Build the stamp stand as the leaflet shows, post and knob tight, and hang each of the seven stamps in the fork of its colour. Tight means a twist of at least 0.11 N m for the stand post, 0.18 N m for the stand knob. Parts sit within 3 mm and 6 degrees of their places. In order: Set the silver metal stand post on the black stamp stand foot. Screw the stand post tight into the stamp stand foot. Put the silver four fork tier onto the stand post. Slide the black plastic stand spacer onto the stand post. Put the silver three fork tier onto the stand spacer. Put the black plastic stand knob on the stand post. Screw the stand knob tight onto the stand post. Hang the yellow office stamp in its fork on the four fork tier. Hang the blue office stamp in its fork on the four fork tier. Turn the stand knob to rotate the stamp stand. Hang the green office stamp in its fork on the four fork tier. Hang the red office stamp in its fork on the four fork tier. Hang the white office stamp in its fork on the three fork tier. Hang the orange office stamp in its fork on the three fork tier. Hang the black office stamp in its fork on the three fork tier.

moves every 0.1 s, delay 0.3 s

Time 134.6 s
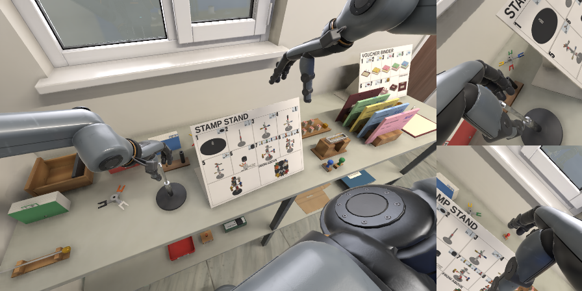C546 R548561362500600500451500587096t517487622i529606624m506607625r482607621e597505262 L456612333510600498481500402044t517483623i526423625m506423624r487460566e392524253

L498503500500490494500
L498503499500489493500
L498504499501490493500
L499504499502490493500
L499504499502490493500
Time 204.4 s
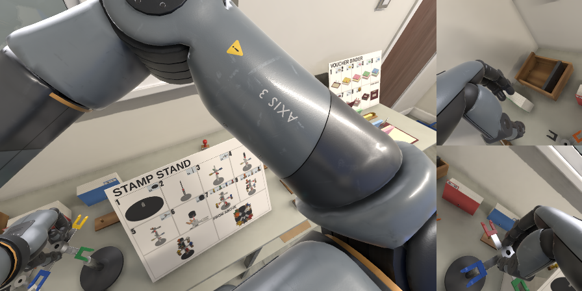C546 R416602277499600504461496592016t517530623i525562625m506563623r486542556e488511298 L354587268501600501600499498047t517485623i526422625m506421625r487460567e385528178

hold
R500500500
hold
R501501500
R501502500
hold
R500501500
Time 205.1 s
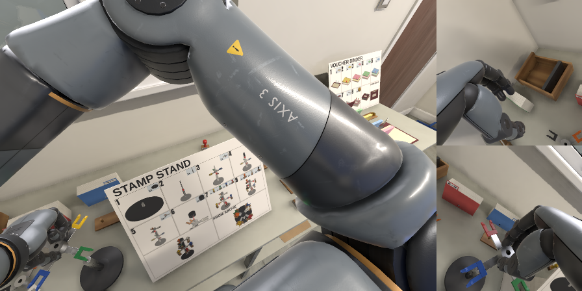C546 R416602277499600504461496592016t517530623i525562625m506563623r486542556e488511298 L354587268501600501600499498047t517485623i526422625m506421625r487460567e385528178

R501501500
R501501500
R500501500t502520493
R500502500
hold
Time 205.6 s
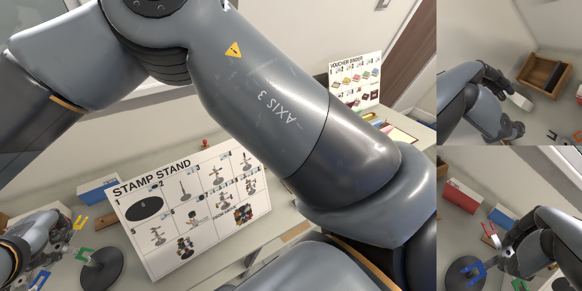C546 R416603277499600504461496592016t517530623i525562625m506563623r486542556e488511298 L354587268501600501600499498047t517485623i526422625m506421625r487460567e385528178

R501501500
R501501500
R501502500
hold
R501501500
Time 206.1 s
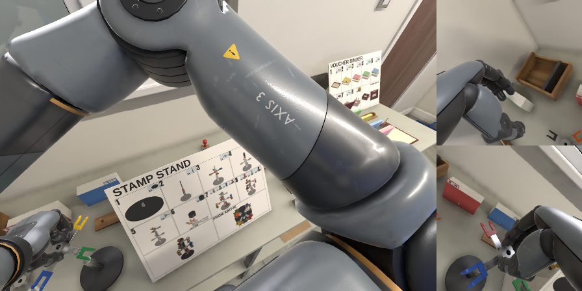C546 R416604277498600504461496592016t516530623i525562625m506563623r486542556e487512298 L354587268501600501600499498047t517485623i526422625m506421625r487460567e385528178

R501501500
R501501500
R501501500
R501502500
hold
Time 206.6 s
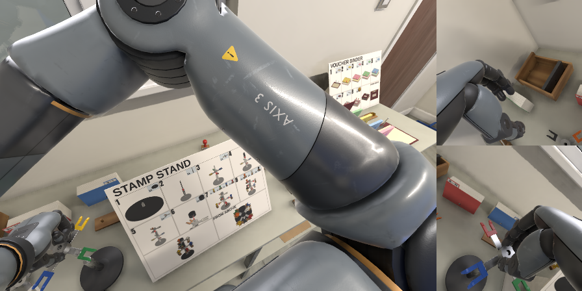C546 R416604277498600504461496592016t516530623i525562625m506563623r486542556e487512298 L354587268501600501600499498047t517485623i526422625m506421625r487460567e385528178

R501501500
hold
R500501500
Rt504520494
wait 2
R501499500
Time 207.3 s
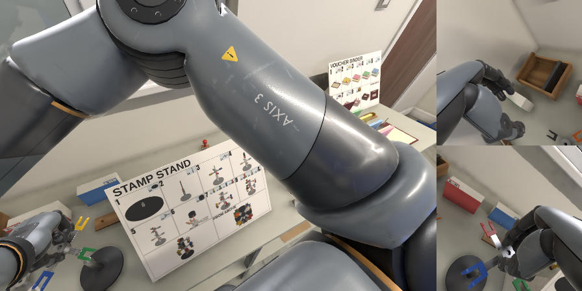C546 R416605277498600504461496592016t516530623i525562625m506563623r486542556e487512298 L354587268501600501600499498047t517485623i526422625m506421625r487460567e385528178

hold
hold
R501498500
hold
R501500500
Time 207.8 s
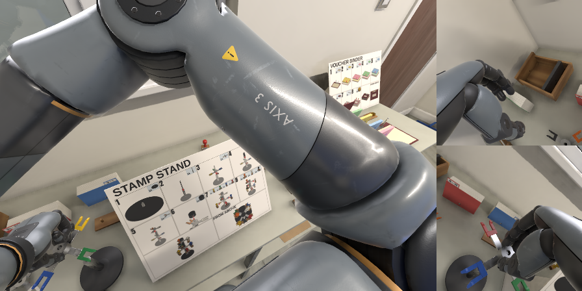C546 R416604277499600504461496592016t517530624i525562625m506563623r486542556e487512298 L354587268501600501600499498047t517485623i526422625m506421625r487460567e385528178

R500501500
R500501500
R500502500
hold
R501502500
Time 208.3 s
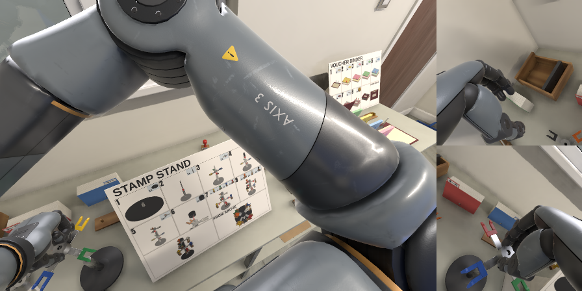C546 R416604277499600504461496592016t517530624i525562625m506563623r486542556e487512298 L354587268501600501600499498047t517485623i526422625m506421625r487460567e385528178

hold
R499501499
R499500499
R500500499
R500498501
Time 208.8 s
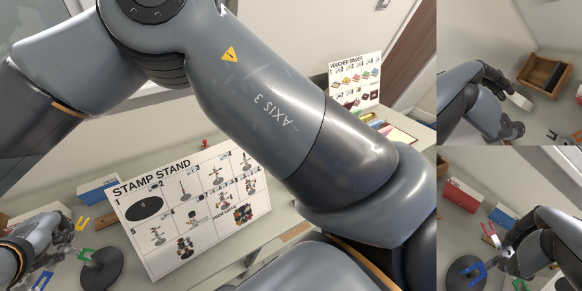C546 R416605277498600504461496592016t517530624i525562625m506563623r486542556e487512298 L354587268501600501600499498047t517485623i526422625m506421625r487460567e384528178

hold
R500499500
R500501500
hold
R500501500
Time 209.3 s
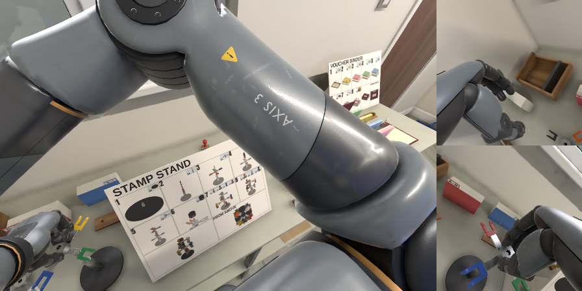C546 R415604277499600504461496592016t517530624i525562625m506563623r486542556e487512298 L354587268501600501600499498047t517485623i526422625m506421625r487460567e385528178

R500502500
hold
R500501500
R500501500
R500502500
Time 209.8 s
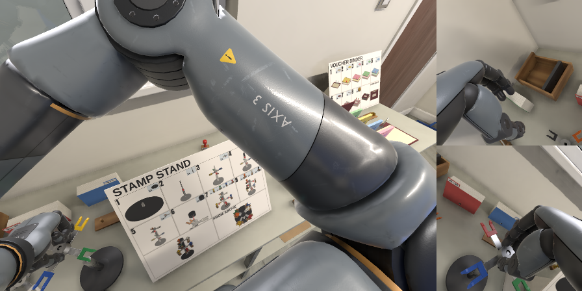C546 R415605277499600504461496592016t517530624i525562625m506563623r486542556e487513298 L354587268501600501600499498047t517485623i526422625m506421625r487460567e384528178

hold
R500501500
R500501500
R500502500
hold
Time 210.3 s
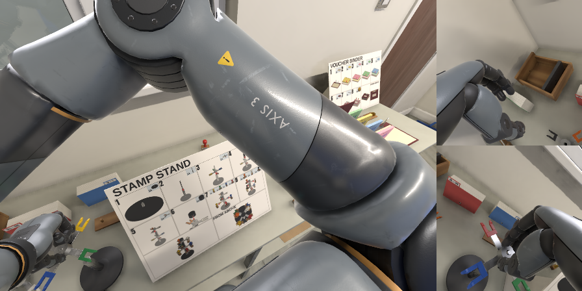C546 R415606277499600504461496592016t517530624i525562625m506563623r486542556e486513297 L354587268501600501600499498047t517485623i526422625m506421625r487460567e384528178

R500501500
R500501500
R500501500500501499500
R500501500
R500502500500500500500
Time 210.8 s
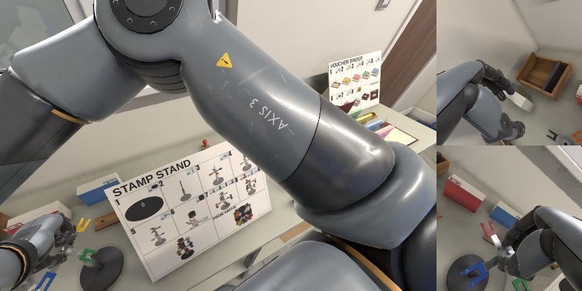C546 R415607277499600504461496592016t517530624i525562625m506563623r486542556e486513297 L354587268501600501600499498047t517485623i526422625m506421625r487460567e384528178

hold
R500501500
R500501500
R500502500
R500502500500500499500
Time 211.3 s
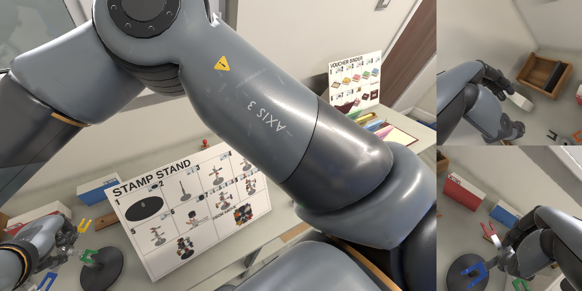C546 R415608277499600504462496592016t517530624i525562625m506563623r486542556e485514297 L354587268501600501600499498047t517485623i526422625m506421625r487460567e384528178

hold
R501501500
hold
R500501500
R500501500
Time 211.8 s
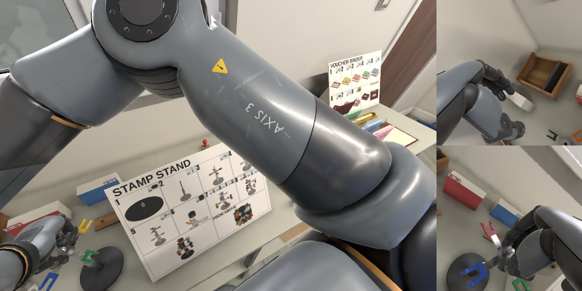C546 R415609277500600504462497592016t517530624i525562625m506563623r486542556e485515297 L354587268501600501600499498047t517485623i526422625m506421625r487460567e384528178

R500501500
R500502500
hold
R500501500
R500501500500500499500
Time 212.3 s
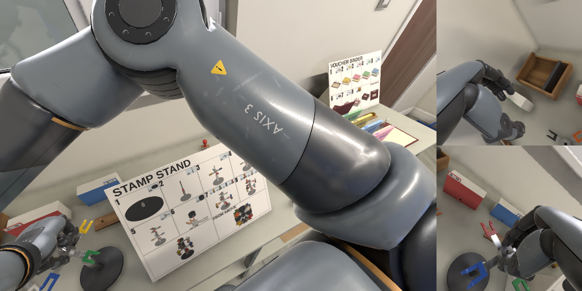C546 R415609277500600504462497592016t517530624i525562625m506563623r486542556e485515297 L354587268501600501600499498047t517485623i526422625m506421625r487460567e384528178

R500501500
R501501500
R501502500
Re499505504
R500501500
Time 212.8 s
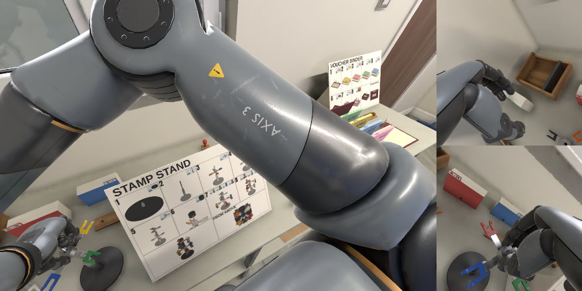C546 R415610277501600504462497592016t517530624i525562625m506563623r486542556e484516297 L354587268501600501600499498047t517485623i526422625m506421625r487460567e384528178

R500501501
R500502500
hold
R501501500
R501501500
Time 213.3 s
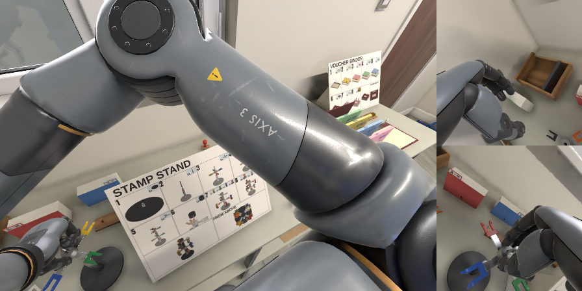C546 R415612277501600504462497592016t517530624i525562625m506563623r486542556e484518298 L354587268501600501600499498047t517485623i526422625m506421625r487460567e384528178

R500501500
R500502500
hold
R501501500
R500501500
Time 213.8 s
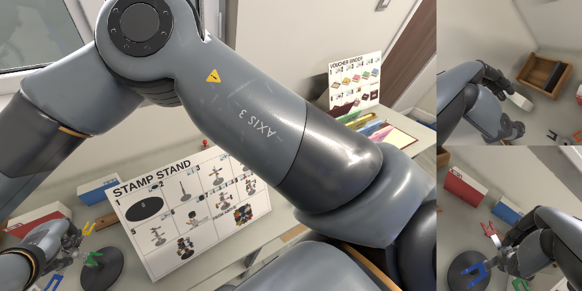C546 R415613277501600504462497592016t517530624i525562625m506563623r486542556e484518298 L354587268501600501600499498047t517485623i526422625m506421625r487460567e385528178

R500501500500500499500
R501501500
R501501500
R500502500
hold
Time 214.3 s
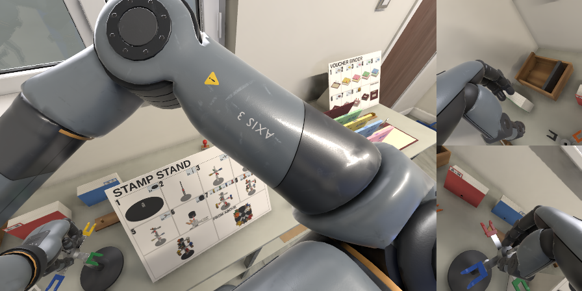C546 R415614277502600504462497592016t517530624i525562625m506563623r486542556e483519298 L354587268501600501600499498047t517485623i526422625m506421625r487460567e384528178

R501501500
R501501500
hold
R500501500
R501501500
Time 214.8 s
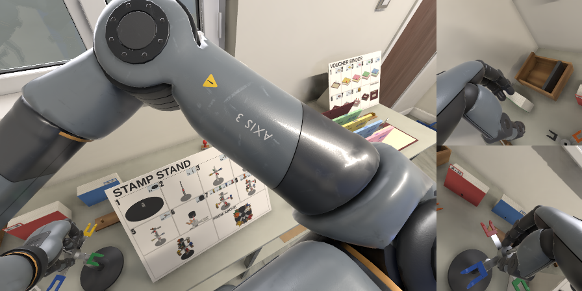C546 R415614277502600504462497592016t517530624i525562625m506563623r486542556e483519298 L354587268501600501600499498047t517485623i526422625m506421625r487460567e385528178

R501501500
R500501500
R500502500
hold
R501501500
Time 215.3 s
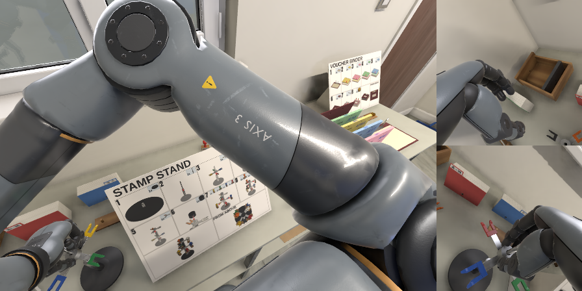C546 R416615277502600504462497592016t517530624i525562625m506563623r486542556e483520298 L354587268501600501600499498047t517485623i526422625m506421625r487460567e385528178

R501501500
R500501500
R500501500
R501501500
R501501500
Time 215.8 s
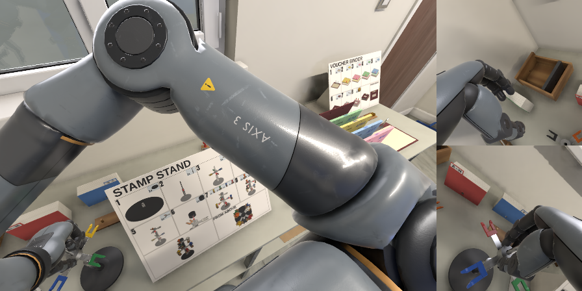C546 R416616277502600504462497592016t517530624i525562625m506563623r486542556e483520298 L354587268501600501600499498047t517485623i526422625m506421625r487460567e385528178

R501502500e500505502
hold
R500501500
R500501500
R501501500
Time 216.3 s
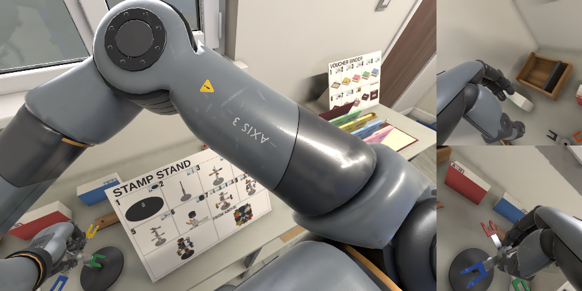C546 R416617277502600504462497592016t517530624i525562625m506563623r486542556e482521298 L354587268501600501600499498047t517485623i526422625m506421625r487460567e385528178

R501501500
R500501500
R500502500
hold
R501501500
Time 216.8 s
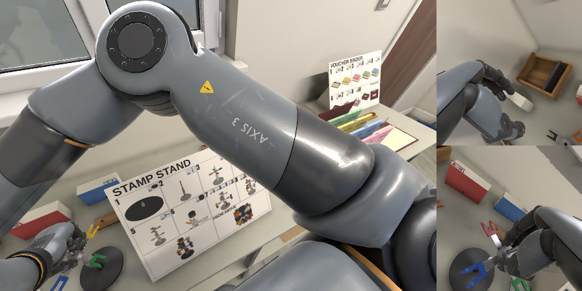C546 R415617277502600504462497592016t517530624i525562625m506563623r486542556e482521298 L354587268501600501600499498047t517485623i526422625m506421625r487460567e385528178

hold
hold
hold
R500500500
R500502500
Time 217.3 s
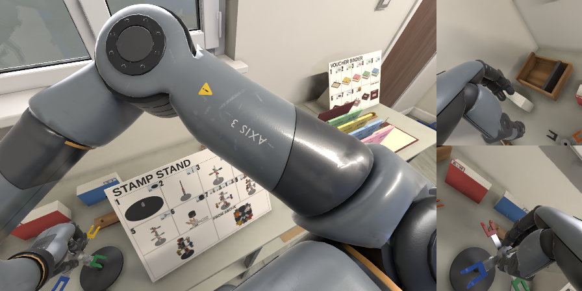C546 R416618277502600504462497592016t517530624i525562625m506563623r486542556e482522298 L354587268501600501600499498047t517485623i526422625m506421625r487460567e385528178

R500504500
R500504500e499508504
R500504501
R500504501e500510506
R500504500
R500503500
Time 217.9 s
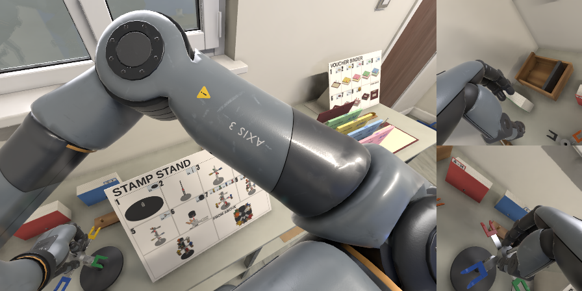C546 R415620277502600504462497592016t517530624i525562625m506563623r486542556e482524299 L354587268501600501600499498047t517485623i526422625m506421625r487460567e385528178

R500503500
R500504500
R500504500
hold
hold
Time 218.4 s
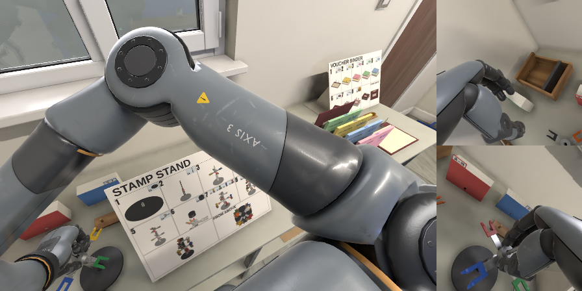C546 R415622277502600504462497592016t517530624i525562625m506563623r486542556e481527300 L354587268501600501600499498047t517485623i526422625m506421625r487460567e384528178

hold
R500500500t501512497i500492498m500497499
Rt500501500i500499500m500499500
Rt500499500i500501500m500501500
Rt500499500i500502500m500502500
Rt500499500i500502500m500502500
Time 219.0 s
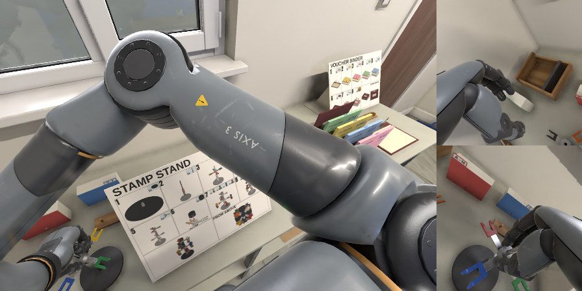C546 R415623277502600504462497592017t517530624i525562625m506563623r486542556e481527300 L354587268501600501600499498047t517485623i526422625m506421625r487460567e384528178

Rt500498500i500502500m500503500
Rt500492500i501509500m500509501r500499504
Rt500488500i501513500m500514501r500498506
Rm500511501r500498507
Rm500505501r500499506
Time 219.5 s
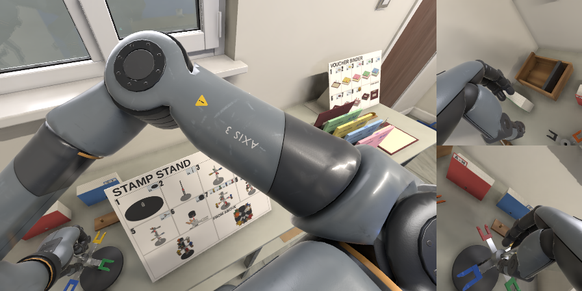C546 R415623277502600504462497592023t517527624i525565625m506567623r486542556e481528300 L354587268501600501600499498047t517485623i526422625m506421625r487460567e384528178

Rr500500504
Ri500501500r500500503
hold
hold
hold
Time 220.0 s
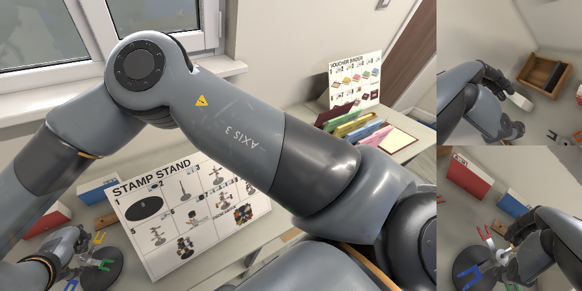C546 R415623277502600504462497592046t517515624i526578625m506578625r487540566e481527300 L354587268501600501600499498047t517485623i526422625m506421625r487460567e385528178

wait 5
R500496500
R500491500
R500486500
R501481500
R501476501
R500473500
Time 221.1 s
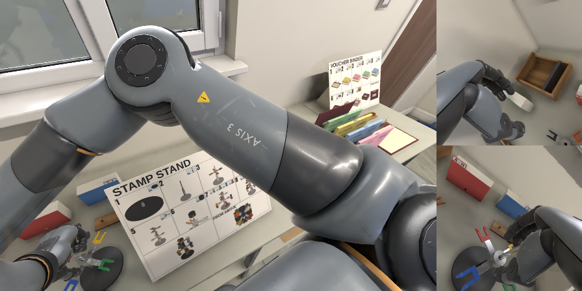C546 R415621277502600504462497592047t516515624i526578625m506578625r487540567e481526300 L354587268501600501600499498047t517485623i526422625m506421625r487460567e385528178

R500471500
R500470500500501499500
R500473501500502499500
R499479503499504500500
R495485511499508501500
